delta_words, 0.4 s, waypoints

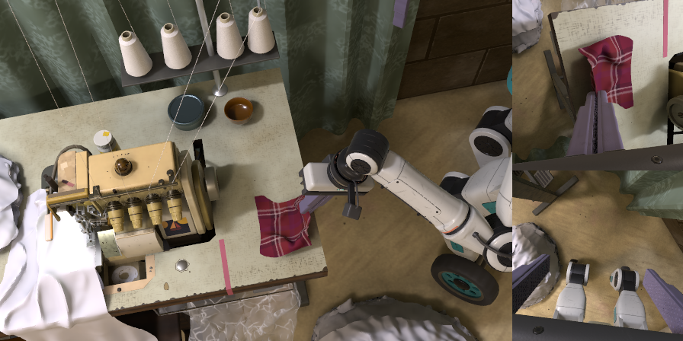R 257 934 892, 0 100 0, 58 0 81, 128. L 12 1096 498, -39 92 4, -91 -38 -14, 2. Camera 1174, -7 88 47, 100 8 0

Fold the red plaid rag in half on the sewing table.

R right 0 tipaway 0 L left 28 up 9 near 4 tipaway 1 tipright 15 close 2
